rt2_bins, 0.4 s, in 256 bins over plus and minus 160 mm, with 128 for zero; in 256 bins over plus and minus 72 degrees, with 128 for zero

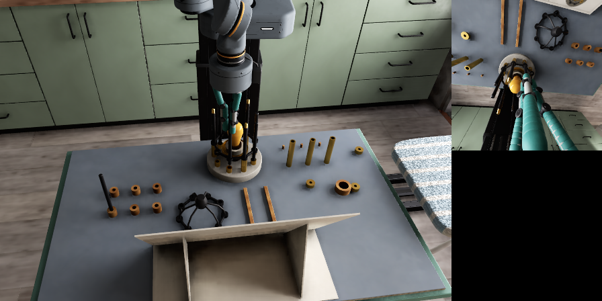R 497 -20 207, 0 1 -100, 84 -54 0, 9. Base. Camera 1279 -61 863, -72 3 -69, 3 100 1

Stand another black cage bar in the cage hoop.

0 128 128 108 128 128 128 243 128 128 128
